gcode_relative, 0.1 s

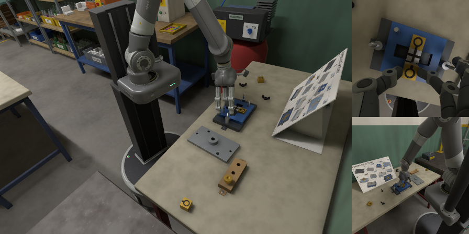R 403 256 78, 21 5 -98, 44 -90 5, 27, tips 0 -27 175, 30 95 176, 0 23 178, -30 94 176. Base. Camera 907 -425 725, -62 43 -66, 64 76 -10

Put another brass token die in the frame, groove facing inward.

G91 G1 X0.2 Y0.2 Z-2.0 A0.0 B0.0 C0.0 S12.4
